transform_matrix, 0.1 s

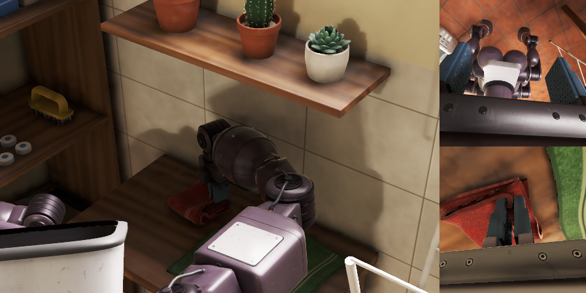R 832 -367 846, -3 -2 -100, -90 -43 4, 8. L 530 6 902, 0 0 -100, 0 -100 0, 94. Camera -579 -221 1988, 81 -9 -57, -12 -99 -2
right matrix: 0.432 -0.901 -0.031 0.832 -0.902 -0.431 -0.021 -0.367 0.006 0.037 -0.999 0.846; gripper: 0.008
left matrix: 1.000 0.002 -0.003 0.530 0.002 -1.000 0.001 0.006 -0.003 -0.001 -1.000 0.902; gripper: 0.094

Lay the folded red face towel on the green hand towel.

right matrix: 0.432 -0.901 -0.031 0.832 -0.902 -0.431 -0.022 -0.370 0.006 0.037 -0.999 0.838; gripper: 0.006
left matrix: 1.000 0.001 -0.003 0.530 0.001 -1.000 0.001 0.006 -0.003 -0.001 -1.000 0.902
